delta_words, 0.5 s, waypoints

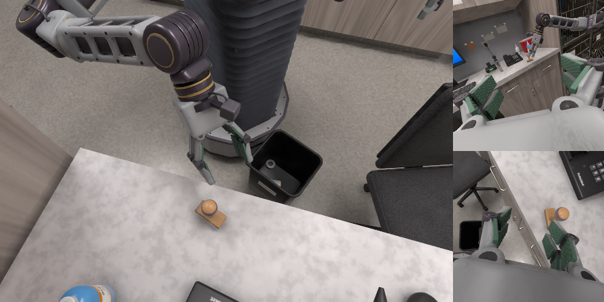R -3 482 210, 30 82 -48, -85 0 -53, 72. L 377 387 564, -72 7 -70, -70 3 72, 112. Camera 1458, 0 90 44, 100 0 0

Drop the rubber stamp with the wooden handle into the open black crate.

R left 41 up 51 near 55 cw 4 L right 0
